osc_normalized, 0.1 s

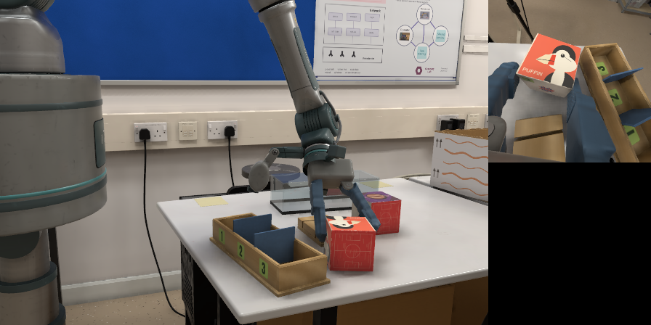R 545 -270 46, -24 -66 -71, -94 33 1, 77. Camera 184 -911 318, 30 93 -20, 95 -31 0

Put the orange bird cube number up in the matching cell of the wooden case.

[-0.005, 0.001, 0.056, 0.070, -0.006, 0.014, -0.11]
